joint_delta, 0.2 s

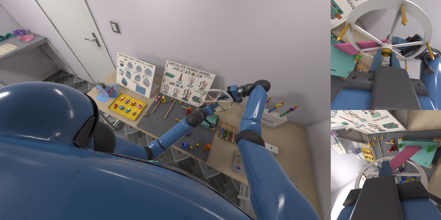R joints 2 48 57 47 -105 10, 679 -81 246, -5 71 -71, -1 -71 -71, 0. L joints -31 6 102 -10 -30 75, 611 -74 236, 89 -42 -20, -2 -46 89, 27. Torso joints 710. Base. Camera 94 31 823, 49 24 -84, 44 -90 0

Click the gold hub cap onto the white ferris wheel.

R500499502500499501500 L500499505504493500517 B500500500
